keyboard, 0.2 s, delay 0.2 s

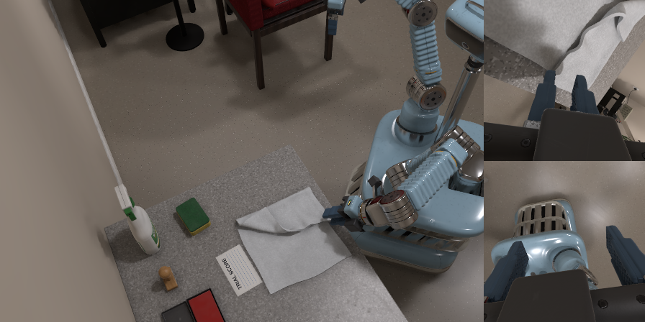R 216 1227 1364, 0 100 0, 34 0 94, 94. L 126 1233 603, -63 71 30, -64 -70 31, 22. Camera 2188, -8 84 54, 100 10 0

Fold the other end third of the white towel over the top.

L> a4 r7 w1 k3 e3 l2 z4
